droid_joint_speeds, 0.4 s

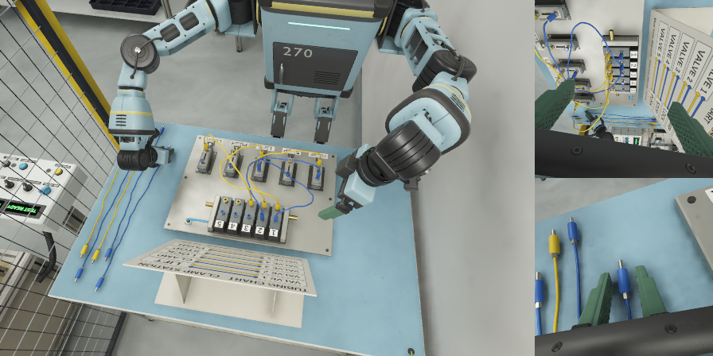R joints 95 53 -121 62 112 -95 9, 347 -488 10, -71 5 -70, 8 100 -1, 28. L joints 117 10 -81 41 109 -96 -70, 618 75 345, -9 -37 -93, 97 -25 1, 110. Torso joints 473. Base. Camera 943 -26 911, -51 -7 -86, -15 99 1

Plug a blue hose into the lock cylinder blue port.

[0.00, 0.01, 0.00, 0.00, 0.00, 0.01, -0.01, 1.00, 0.00, 0.00, 0.00, 0.00, 0.00, 0.00, 0.00, 0.00, 0.000, 0.000, 0.000, 0.000]
